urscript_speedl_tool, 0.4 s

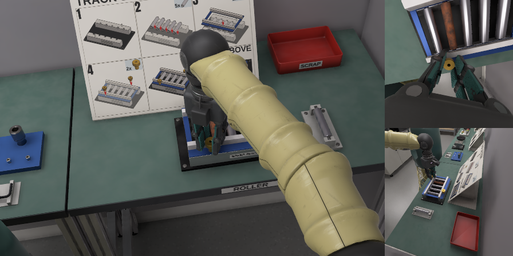R -15 767 652, 0 100 0, 93 0 -38, 22. Camera 1700, -5 74 67, 100 7 0

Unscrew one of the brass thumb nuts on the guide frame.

speedl(in_tool([0.000, 0.000, 0.002, 0.00, 0.00, -0.03]), a=5)
rq_move(172)
